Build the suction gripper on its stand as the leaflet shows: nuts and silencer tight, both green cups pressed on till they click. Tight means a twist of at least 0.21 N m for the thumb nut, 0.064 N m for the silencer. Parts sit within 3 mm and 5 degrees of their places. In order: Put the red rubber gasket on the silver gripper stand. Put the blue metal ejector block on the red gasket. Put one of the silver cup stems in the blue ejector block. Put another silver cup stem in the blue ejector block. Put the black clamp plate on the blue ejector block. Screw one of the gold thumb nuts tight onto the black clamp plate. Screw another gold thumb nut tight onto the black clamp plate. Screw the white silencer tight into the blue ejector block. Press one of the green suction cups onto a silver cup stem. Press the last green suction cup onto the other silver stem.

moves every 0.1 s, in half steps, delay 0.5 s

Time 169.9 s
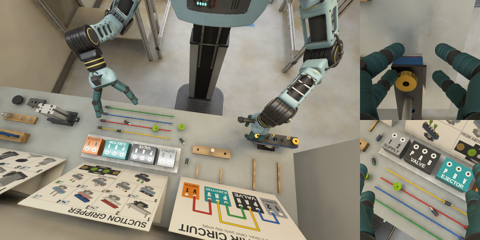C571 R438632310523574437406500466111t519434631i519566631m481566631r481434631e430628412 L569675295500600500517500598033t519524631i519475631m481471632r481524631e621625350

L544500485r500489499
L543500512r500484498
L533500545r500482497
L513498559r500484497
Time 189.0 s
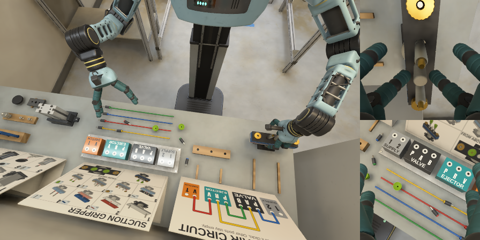C571 R438632310523574437406500465111t519434631i519566631m481566631r481434631e430628412 L592672288500600503518497598072t519544631i519456631m481479631r481521631e635612350

L496498482497500501500
L496496466496500500500
L507496463494500499500
L519498481496500500500
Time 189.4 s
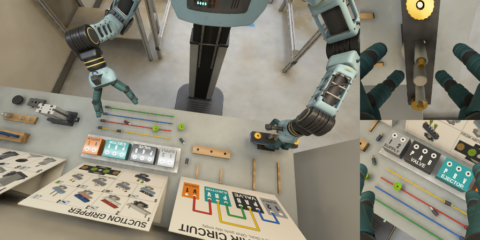C571 R438632310523574437406500465111t519434631i519566631m481566631r481434631e430628412 L592671288500600503518497598072t519544631i519456631m481472631r481528632e635612350

L527498530r500496499
L523500571r500491498
L503498574r500493498
L484498551
L469500524
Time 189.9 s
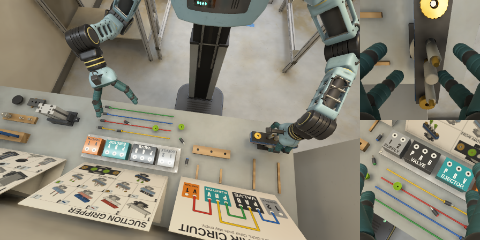C571 R438632310523574437406500466111t519434631i519566631m481566631r481434631e430628412 L592671283500600501518499598072t519544631i519456631m481472631r481533632e633613348

L460502506m500503500
L463502468m500510499
L475498432m500511498
L496498432
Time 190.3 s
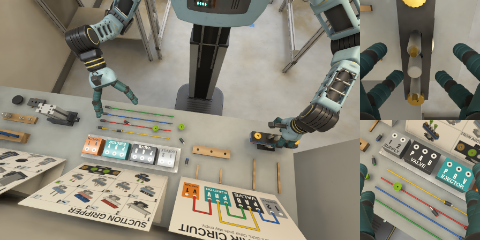C571 R438632311523574437406500465111t519434631i519566631m481566631r481434631e430628412 L594671292500600499518501598072t519544631i519456631m481470631r481525630e639609354

L517498457
L531500480
L541500495
L540500531
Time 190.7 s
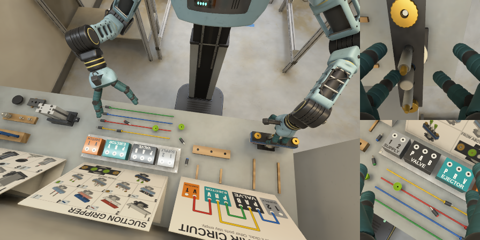C571 R438632311523574437406500466111t519434631i519566631m481566631r481434631e430628412 L589671288500600500518500598072t519544631i519456631m481474631r481524630e634613350

L531502569
L506500574
L484498551
L468498526
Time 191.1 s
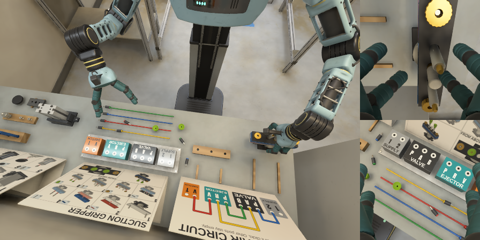C571 R437632311523574437406500466111t519434631i519566631m481566631r481434631e430628412 L590671283500600501518499598072t519544631i519456631m481477630r481533631e632613348

L459500509
L459500471m500508499
L472500435
L495498434m500505499
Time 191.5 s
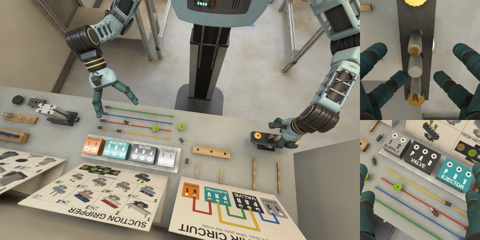C571 R438632310523574437406500465111t519434631i519566631m481566631r481434631e430628412 L595671291500600499518501598072t519544631i519456631m481476630r481524630e639610355

L517498457
L531500480
L541500495
L540502531
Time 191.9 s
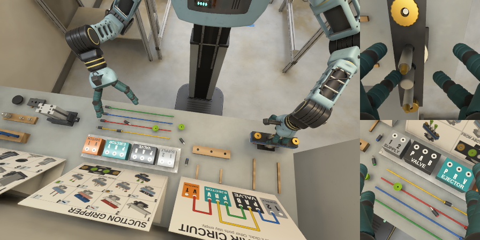C571 R438632311523574437406500466111t519434631i519566631m481566631r481434631e430628412 L589671288500600500518500598072t519544631i519456631m481475630r481524630e634613350

L529500568
L504500573
L484496551
L468498526
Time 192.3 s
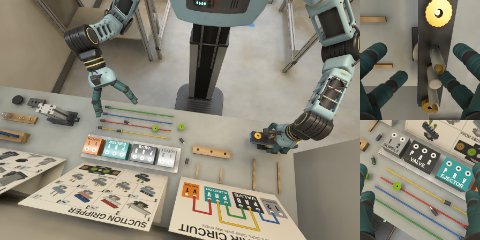C571 R437632311523574437406500466111t519434631i519566631m481566631r481434631e430628412 L590671283500600501518499598072t519544631i519456631m481477630r481533631e632613348

L459500509
L461502472
L473500436
L495498434m500506499
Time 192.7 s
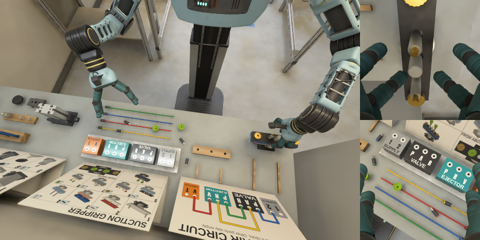C571 R438632310523574437406500465111t519434631i519566631m481566631r481434631e430628412 L595671291500600499518501598072t519544631i519456631m481475630r481524630e639610355

L515498456
L532500479
L542500493
L542500532
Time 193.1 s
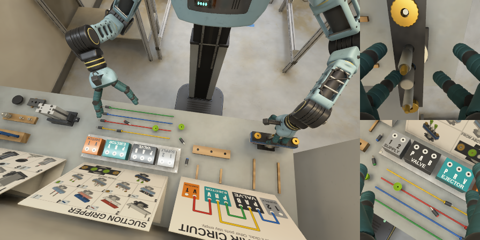C571 R438632310523574437406500466111t519434631i519566631m481566631r481434631e430628412 L589672290500600500518500598072t519544631i519456631m481475630r481524630e634613351

L528500570
L504500573
L482498550
L468498526
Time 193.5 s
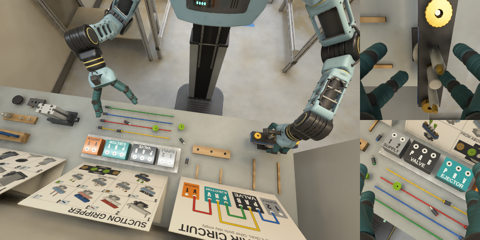C571 R437632311523574437406500466111t519434631i519566631m481566631r481434631e430628412 L590671283500600501518499598072t519544631i519456631m481478630r481533631e632613348

L458500511m500504499
L458500473
L471500436
L496498432m500506499
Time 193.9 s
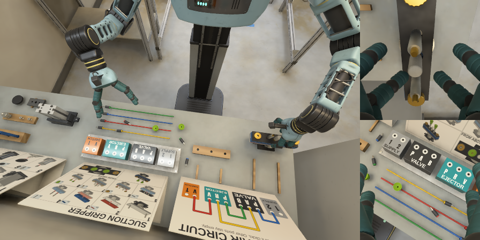C571 R438632310523574437406500465111t519434631i519566631m481566631r481434631e430628412 L595672291500600499518501598072t519544631i519456631m481476630r481524630e639610355

L517500457
L532500479
L542500493
L540500531
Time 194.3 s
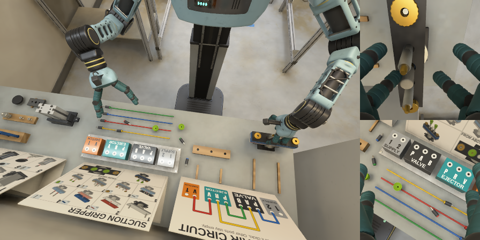C571 R438632311523574437406500466111t519434631i519566631m481566631r481434631e430628412 L589672288500600500518500598072t519544631i519456631m481476630r481524630e634614351

L528500570e554466547
L506500574
L484498551
L468498526
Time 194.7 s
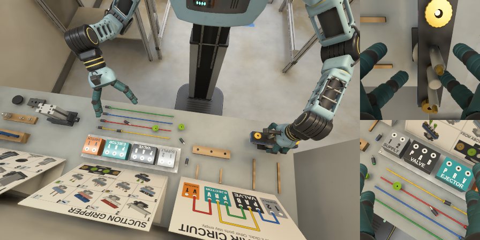C571 R437632311523574437406500466111t519434631i519566631m481566631r481434631e430628412 L590671283500600501518499598072t519544631i519456631m481478630r481533631e632614348

L459500509
L458502473
L469500435
L493498433
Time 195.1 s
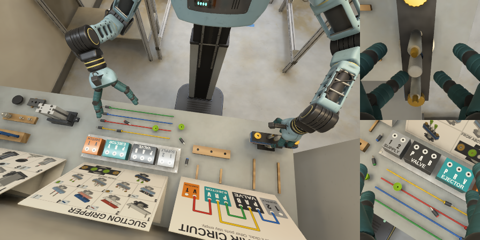C571 R438632310523574437406500465111t519434631i519566631m481566631r481434631e430628412 L595672292500600499518501598072t519544631i519456631m481474630r481524630e639609355

L516498454
L532500479
L543500496r500494499
L542502532
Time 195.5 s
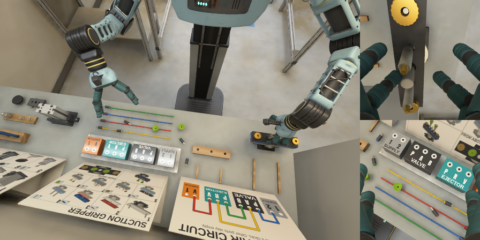C571 R438632311523574437406500466111t519434631i519566631m481566631r481434631e430628412 L589672288500600500518500598072t519544631i519456631m481476630r481524630e634613350

L531502569
L505500571
L483496552
L468496526
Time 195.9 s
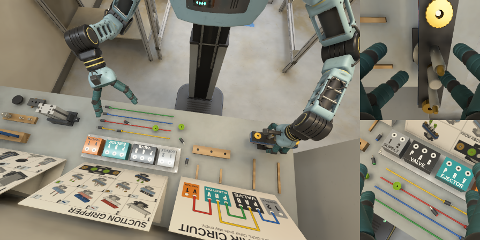C571 R437632311523574437406500466111t519434631i519566631m481566631r481434631e430628412 L591672283500600501517500598072t519544631i519456631m481478630r481533631e632613348

L458500518
L463500514
hold
hold
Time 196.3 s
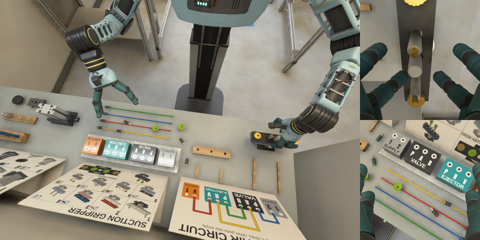C571 R438632310523574437406500465111t519434631i519566631m481566631r481434631e430628412 L595672291500600499518501598072t519544631i519456631m481477630r481524630e639610355

Lm500507499
hold
Lm500504499
L500500479
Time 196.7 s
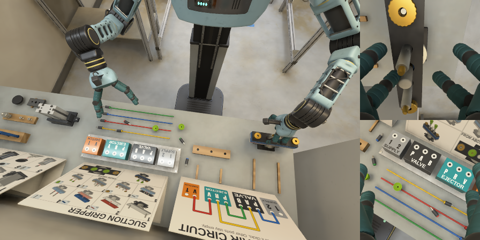C571 R438632310523574437406500466111t519434631i519566631m481566631r481434631e430628412 L589672293500600500518500598072t519544631i519456631m481473631r481523630e637612354

L498500440
L502500424
L512500440
L522498468
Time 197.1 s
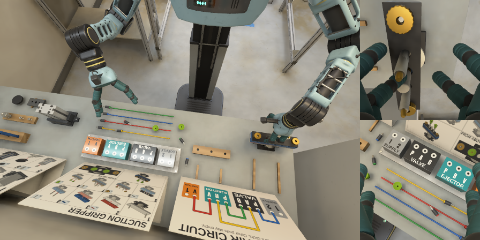C571 R438632310523574437406500466111t519434631i519566631m481566631r481434631e430628412 L589672294500600500518500598072t519544631i519456631m481477630r481523630e637612354

L531498485
L534500505
L531500531
L522500553
